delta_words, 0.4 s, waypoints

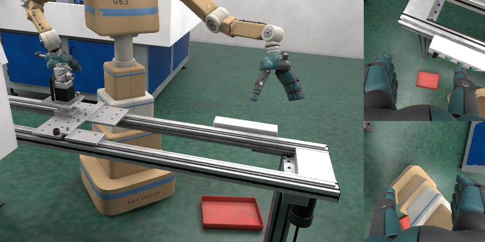R -591 618 1689, 2 90 44, 20 -44 88, 156, tips 0 -96 181, 43 93 184, 14 93 184, -14 93 184, -43 93 184. L 429 522 1343, 9 88 -46, -98 1 -17, 156, tips 0 97 180, 43 -93 183, 14 -93 183, -14 -93 183, -43 -93 183. Camera 1367, 2 44 90, 100 -5 0

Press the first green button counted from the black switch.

R down 67t500500500i500500500m500500500r500500500l500500500 L down 67 away 1
